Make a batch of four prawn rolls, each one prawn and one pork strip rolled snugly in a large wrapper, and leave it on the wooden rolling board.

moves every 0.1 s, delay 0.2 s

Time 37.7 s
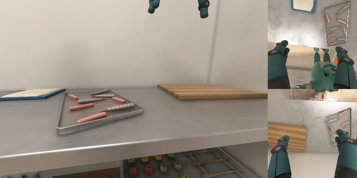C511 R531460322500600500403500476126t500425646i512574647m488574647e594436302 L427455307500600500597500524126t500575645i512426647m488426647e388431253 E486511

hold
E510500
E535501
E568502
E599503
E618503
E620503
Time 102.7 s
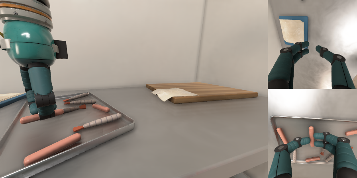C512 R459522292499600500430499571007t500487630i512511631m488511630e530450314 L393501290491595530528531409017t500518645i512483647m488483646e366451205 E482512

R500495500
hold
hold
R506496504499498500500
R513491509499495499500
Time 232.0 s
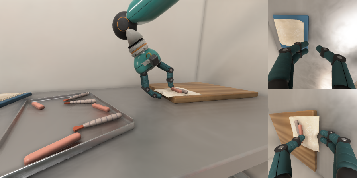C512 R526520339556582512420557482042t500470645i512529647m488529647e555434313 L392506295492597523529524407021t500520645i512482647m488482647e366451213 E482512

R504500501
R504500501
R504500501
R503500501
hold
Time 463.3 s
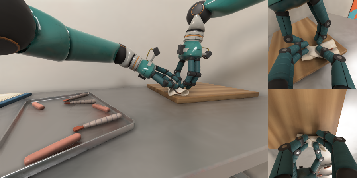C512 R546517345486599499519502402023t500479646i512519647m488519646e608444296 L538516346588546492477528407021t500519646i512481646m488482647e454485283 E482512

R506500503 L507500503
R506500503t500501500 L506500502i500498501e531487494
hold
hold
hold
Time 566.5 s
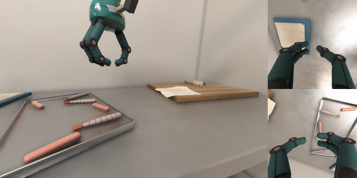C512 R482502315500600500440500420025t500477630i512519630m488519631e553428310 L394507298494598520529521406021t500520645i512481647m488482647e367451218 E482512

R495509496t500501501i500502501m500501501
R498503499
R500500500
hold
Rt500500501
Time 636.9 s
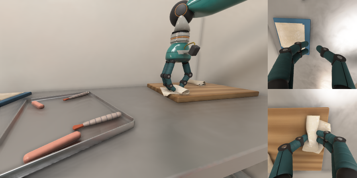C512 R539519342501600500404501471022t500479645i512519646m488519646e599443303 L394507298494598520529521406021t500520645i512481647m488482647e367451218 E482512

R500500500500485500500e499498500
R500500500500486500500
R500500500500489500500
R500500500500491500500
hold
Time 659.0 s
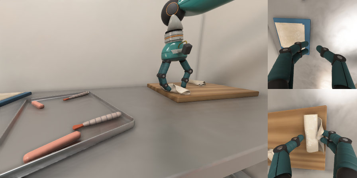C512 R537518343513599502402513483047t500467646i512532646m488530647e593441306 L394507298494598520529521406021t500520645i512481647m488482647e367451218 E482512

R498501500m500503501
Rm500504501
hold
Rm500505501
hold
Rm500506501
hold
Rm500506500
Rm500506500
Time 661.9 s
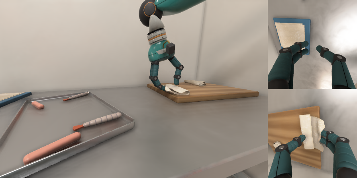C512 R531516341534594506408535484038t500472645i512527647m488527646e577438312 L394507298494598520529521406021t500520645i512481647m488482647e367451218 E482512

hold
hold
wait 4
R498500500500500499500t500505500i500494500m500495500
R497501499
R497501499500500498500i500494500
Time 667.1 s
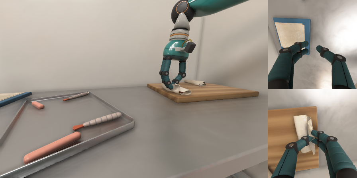C512 R534517342490599498402489481000t500493647i512505648m488503647e601444302 L394507298494598520529521406021t500520645i512481647m488482647e367451218 E482512

hold
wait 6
R501500501
R501498501
R501496500500500501500
R501495500500500502500
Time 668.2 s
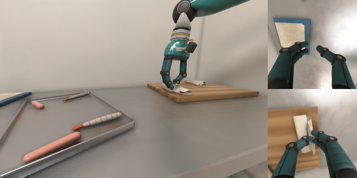C512 R534517342490599498402489481000t500493647i512505648m488503647e601444302 L394507298494598520529521406021t500520645i512481647m488482647e367451218 E482512

R502496501499500503500
R503497502499500503500
R503497502499499504500
R504497501499499505500
R506498501499500505500
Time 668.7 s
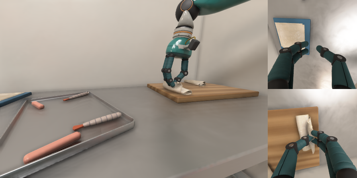C512 R535514343485599497403485481000t500493647i512505648m488503647e604445300 L394507298494598520529521406021t500520645i512481647m488482647e367451218 E482512

R506500501499500505500
R506500501499499505500
R505500501499499505500
R505500502499500505500
R506501502499500505500
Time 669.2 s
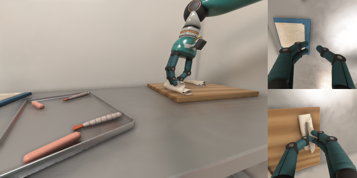C512 R538514343475597495405475480000t500493647i512505648m488503647e608446297 L394507298494598520529521406021t500520645i512481647m488482647e367451218 E482512

R506501501499500505500
R506501501499500505500
R505501501499499505500
R505501501499499505500
R505501501499499504500
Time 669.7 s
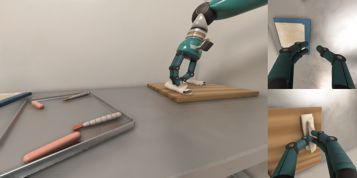C512 R541514344467594493408466481000t500493647i512505648m488503647e611447295 L394507298494598520529521406021t500520645i512481647m488482647e367451218 E482512

R504501501499499503500
R503500500499499503500
R502500500
hold
hold
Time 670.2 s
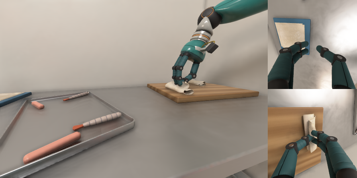C512 R543514344460591491411459479000t500493647i512505648m488503647e613449293 L394507298494598520529521406021t500520645i512481647m488482647e367451218 E482512

hold
hold
hold
R502501501501500497500t500507497i500493497m500496498
R504502501502500494500t500501498i500500498m500502499
R505502501502500493500t500494498i500507498m500509499
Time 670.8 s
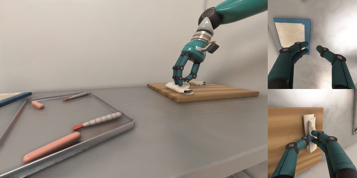C512 R543514344462592491410461479000t500493647i512505648m488503647e613448293 L394507298494598520529521406021t500520645i512481647m488482647e367451218 E482512

R504502501501500493500t500491499i500510498m500511499e495495503
R504503501501500492500t500491500i500510499m500511500
R503502501502500492500i500506500m500506500
R502501501t500498500
hold
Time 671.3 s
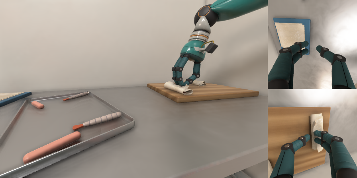C512 R546516345475597494406474478013t500484645i512514646m488515646e611447295 L394507298494598520529521406021t500520645i512481647m488482647e367451218 E482512

R501501500
hold
hold
hold
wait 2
R500498501500500499500t500497500i500504500m500503500
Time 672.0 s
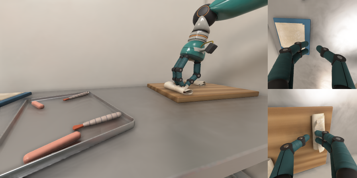C512 R546516345476597494406475478014t500484645i512515646m488515646e611447295 L394507298494598520529521406021t500520645i512481647m488482647e367451218 E482512

R501497501501500498500
R501495501501500496500
R502494500501500495500
R502494500501500495500
R502494499501500496500
R501494500501501495500
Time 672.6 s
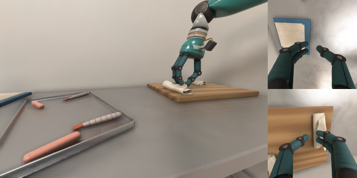C512 R547514345482598496404481478020t500481645i512519646m488518646e610445295 L394507298494598520529521406021t500520645i512481647m488482647e367451218 E482512

R500494501501501495500
R499496501501501496500
R500498500501501497500
hold
R500499500500500499500
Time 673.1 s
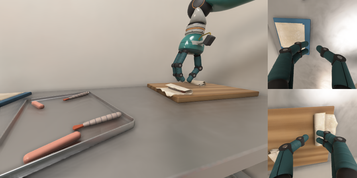C512 R548511346490599498403490479020t500481645i512519646m488518646e608444296 L394507298494598520529521406021t500520645i512481647m488482647e367451218 E482512

hold
R500500500
hold
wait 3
R496499499501500498500
R492499498501500496500
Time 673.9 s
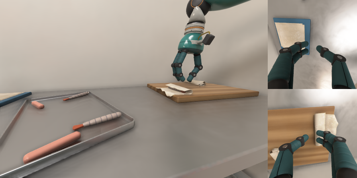C512 R548511345491600498403491479020t500481645i512519646m488518646e608444296 L394507298494598520529521406021t500520645i512481647m488482647e367451218 E482512

R487498497501500493500
R483497497502501491500
R481498497502501490500e476490514
R481499496502500489500
R481500495503500489500
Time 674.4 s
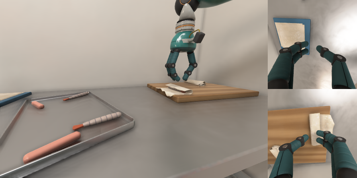C512 R541510344505600501402505480020t500481645i512519646m488518646e599441302 L394507298494598520529521406021t500520645i512481647m488482647e367451218 E482512

R481502495502501489500
R482503495502501489500
R482504496503500488500
R482505496503500487500
R482506496502501487500
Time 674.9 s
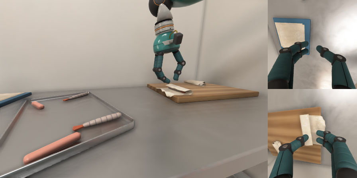C512 R532511342524597505405525481020t500481645i512519646m488518646e586439308 L394507298494598520529521406021t500520645i512481647m488482647e367451218 E482512

R483509497502500488500e461499509
R485512497502500488500
R489510498502500490500
R493506499502500494500
R497503499501500497500
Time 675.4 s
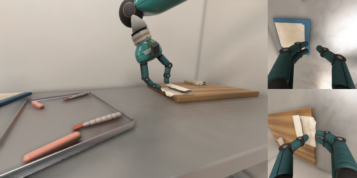C512 R523515340548587509414549483020t500481645i512519646m488518646e562439315 L394507298494598520529521406021t500520645i512481647m488482647e367451218 E482512

hold
hold
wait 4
R500501501
R500502501
R501504500500500499500
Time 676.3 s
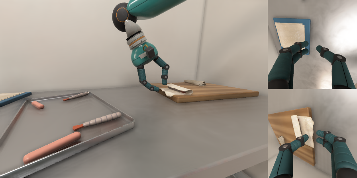C512 R522516340550586510416551484020t500481645i512519646m488518646e560439315 L394507298494598520529521406021t500520645i512481647m488482647e367451218 E482512

R501504499
R501504499
R502505500500500499500
R503505501
R503505501
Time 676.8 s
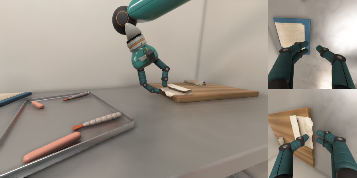C512 R523519340552585510416552484020t500481645i512519646m488518646e560441316 L394507298494598520529521406021t500520645i512481647m488482647e367451218 E482512

R503504501
R504504501
R505503502
R505502502
R505500502
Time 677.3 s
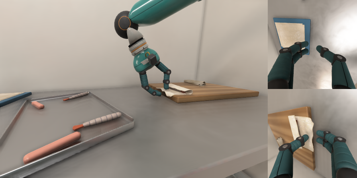C512 R525521340552585510417553484020t500481645i512519646m488518646e561442316 L394507298494598520529521406021t500520645i512481647m488482647e367451218 E482512

R506499501
R504497501500500501500
R502496501500500502500
R501496500500500503500
R500497500
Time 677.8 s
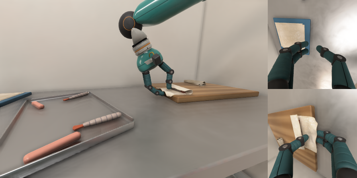C512 R527520341551586510416552484020t500481645i512519646m488518646e563442316 L394507298494598520529521406021t500520645i512481647m488482647e367451218 E482512

hold
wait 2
Rt500505500i500496500m500496500
hold
Ri500496500
Rt500505500i500496500m500496500
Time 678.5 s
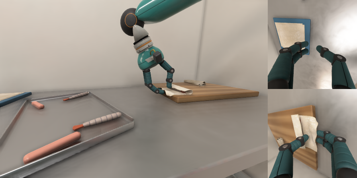C512 R527519341549587510415550484017t500483645i512517646m488517646e565441315 L394507298494598520529521406021t500520645i512481647m488482647e367451218 E482512

Rt500505500i500496500m500496500
Ri500496500m500496500
Rt500505500i500496500m500496500
Rt500505500i500496500m500496500
Ri500496500m500496500
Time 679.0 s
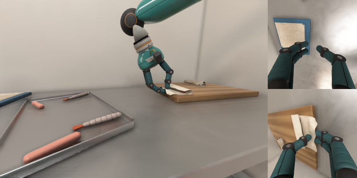C512 R527519341549587510415550484004t500490645i512512646m488511646e565441315 L394507298494598520529521406021t500520645i512481647m488482647e367451218 E482512

Rt500505500i500496500m500496500
Rt500505500i500495500m500496500
Rt500505500i500495500m500495500
Ri500494500m500500499
Rt500502499i500493499m500500499
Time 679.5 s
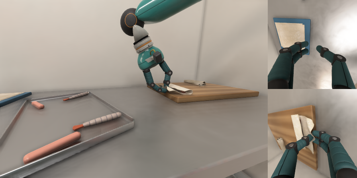C512 R527519341549587510415550484000t500494646i512508647m488507647e565441315 L394507298494598520529521406021t500520645i512481647m488482647e367451218 E482512

Rt500505498i500496498m500496499
Rt500509496i500494497m500494499
Ri500493496m500493498
Rt500509496
hold
hold
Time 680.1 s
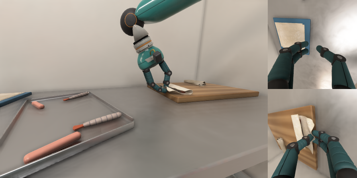C512 R527519341549587510415550484000t500495647i512508648m488507647e565441315 L394507298494598520529521406021t500520645i512481647m488482647e367451218 E482512

hold
hold
R501499500
R502498500499500501500
R502497501499500502500
R503496501500500503500
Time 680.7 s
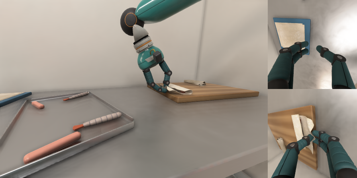C512 R527519341548587509415549483000t500495647i512508648m488507647e566441315 L394507298494598520529521406021t500520645i512481647m488482647e367451218 E482512

R503495501500500504500
R503495501499500505500
R503495501498500506500
R503496501498500508500
R504497501499500509500e520497494
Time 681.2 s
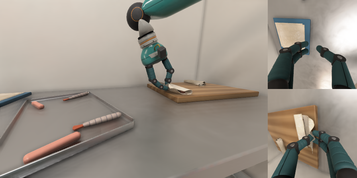C512 R528516342541591508411542483000t500495647i512508648m488506647e572440314 L394507298494598520529521406021t500520645i512481647m488482647e367451218 E482512

R505498500498500510500
R505498500498499510500
R506499501498499510500
R506499501498500511500
R506499501497500511500
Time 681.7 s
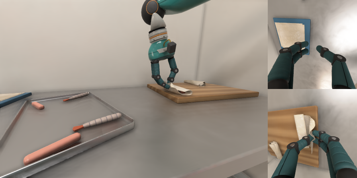C512 R531516342523597505405524481000t500495647i512508648m488506647e584440310 L394507298494598520529521406021t500520645i512481647m488482647e367451218 E482512

R506499501497499511500
R506499501498499511500
R506500501498500509500
R506501501498500508500
R505502501499500507500
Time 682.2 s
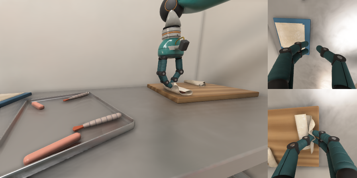C512 R533515342505600501402505479000t500495647i512508648m488506647e594442306 L394507298494598520529521406021t500520645i512481647m488482647e367451218 E482512

R504502500499500505500
R502503500499500504500
R502503501499500504500
R503503501499500504500
R504503501499500503500
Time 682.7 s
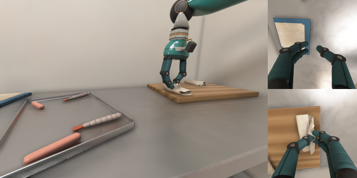C512 R535517343493600499402493479000t500495647i512508648m488506647e600445303 L394507298494598520529521406021t500520645i512481647m488482647e367451218 E482512

R504502501
R505502501500500501500
R504502501
R503502501
hold
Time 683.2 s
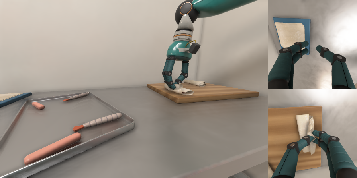C512 R537517343489599498403489479000t500496646i512508648m488506647e603446301 L394507298494598520529521406021t500520645i512481647m488482647e367451218 E482512

hold
hold
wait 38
R502502500
R503502501
R503502501
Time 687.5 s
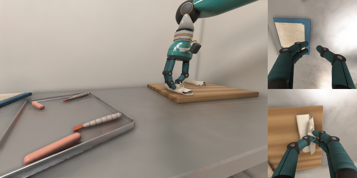C512 R537517343489599498403489479000t500496646i512508648m488506647e603446301 L394507298494598520529521406021t500520645i512481647m488482647e367451218 E482512

R503503500
hold
hold
hold
hold
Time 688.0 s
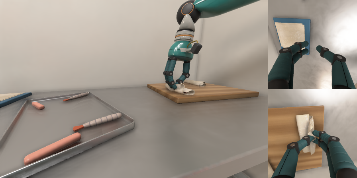C512 R538517343489599498403489479000t500496646i512508648m488506647e604446301 L394507298494598520529521406021t500520645i512481647m488482647e367451218 E482512

hold
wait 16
R501501500
R500501500
R500499500
R501497499499500501500
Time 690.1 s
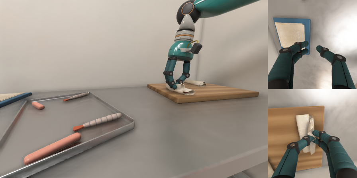C512 R538517343489599498403489479000t500496646i512508648m488506647e603446301 L394507298494598520529521406021t500520645i512481647m488482647e367451218 E482512

R502495500499500502500
R503496500500500503500
R503497500500500503500
R504497501499500504500
R505498502499500504500
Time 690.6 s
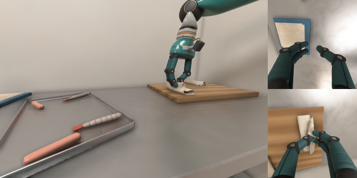C512 R539515343486599497403486479000t500496646i512508648m488506647e605446300 L394507298494598520529521406021t500520645i512481647m488482647e367451218 E482512

R505499501499500504500
R505499501499500505500
R506500501499500505500
R506500501499500505500
R505500501499500505500
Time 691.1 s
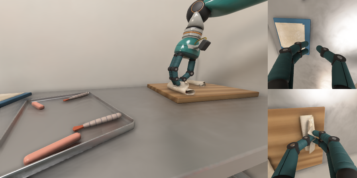C512 R542514344477597495405477480000t500496646i512508648m488506647e609447296 L394507298494598520529521406021t500520645i512481647m488482647e367451218 E482512

R505500502499499505500
R505501501499499505500
R506502501498500506500
R506502501498500506500
R505501501499500505500
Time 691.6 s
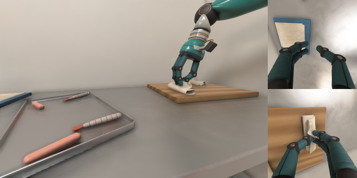C512 R544515344467594493408466480000t500496646i512508648m488506647e613448293 L394507298494598520529521406021t500520645i512481647m488482647e367451218 E482512

R504501501499500505500
R503501501499499505500
R503501501499499504500
hold
hold
